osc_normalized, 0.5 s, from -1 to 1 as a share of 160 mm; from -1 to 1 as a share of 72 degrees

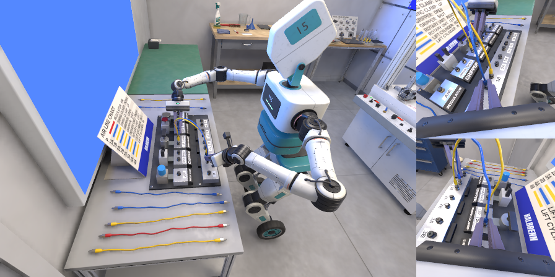R 600 -45 81, 2 72 -69, 100 -1 1, 13. L 458 164 83, 37 -63 -69, -87 -50 -1, 11. Base. Camera 587 862 816, -13 -75 -65, -99 12 6

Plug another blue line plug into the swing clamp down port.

[0.001, 0.002, 0.038, 0.001, 0.002, -0.002, 0.87, -0.004, 0.004, 0.041, 0.000, 0.000, 0.000, 1.00, 0.000, 0.000, 0.000]
